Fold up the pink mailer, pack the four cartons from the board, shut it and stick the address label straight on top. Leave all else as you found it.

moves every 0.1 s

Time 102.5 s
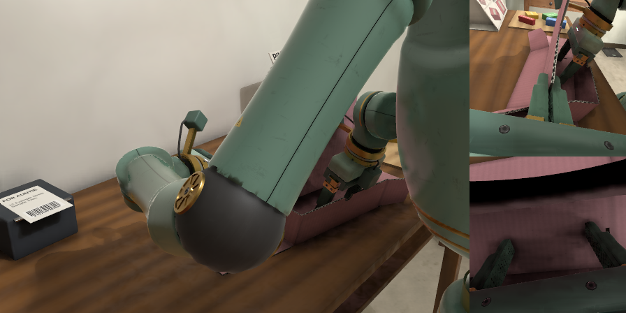C523 R551610458474593526573501568090e634570434 L513587436568530567568508427002e501551338

hold
L499508501
L499508501
L499508501
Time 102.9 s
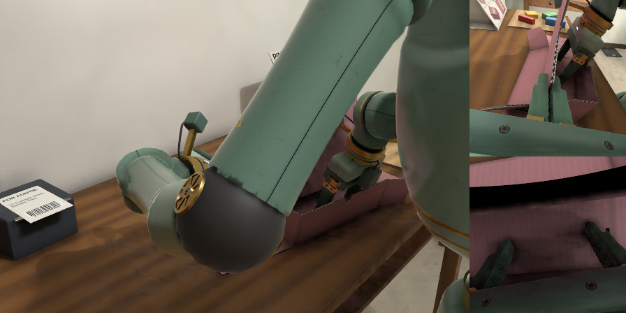C523 R551610458474593526573501568090e634570434 L513588436569530566568508427002e501551339

L498508501
hold
hold
hold
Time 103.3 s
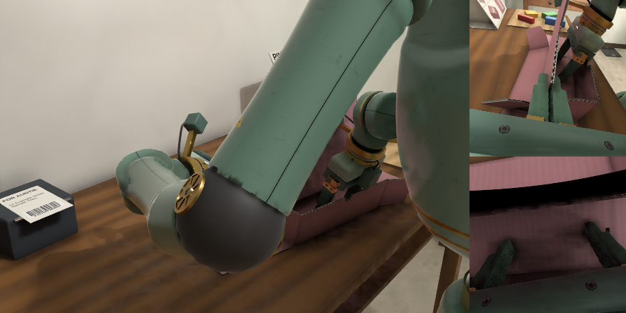C523 R551610458474593526573501568090e634570434 L513588436569530566567508427002e501551339

hold
hold
L498505501498499500500
L498500502
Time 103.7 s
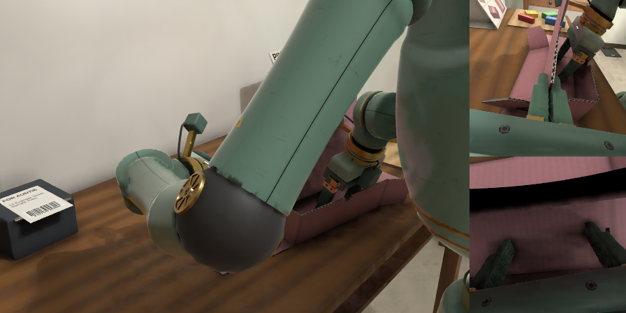C523 R551610458474593526573501568090e634570434 L513588436569530566568507427002e501551339

L498494502497499500500
L497492504496499499500
L496494505495499498500
L495494507494500498500
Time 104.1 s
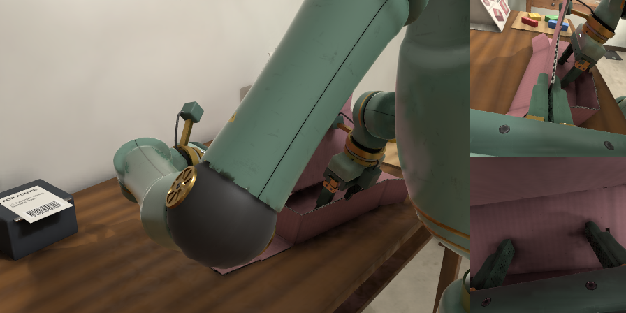C523 R551610458475593526573501568090e634570433 L512584438568530567569505428003e499550339

L493493508494501497500
L492493510493501497500
L491493511492500496500
L490494512491500495500
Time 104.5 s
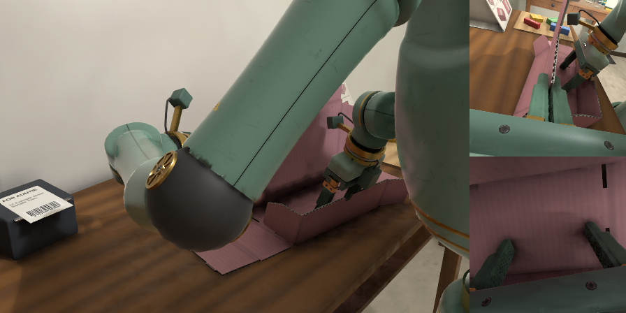C523 R551610458475593525573501568090e634570433 L509580442569531565569496428003e495549342

L489495514490501494500
L488496515490501494500
L488496515490500494500
L488497516490500494500
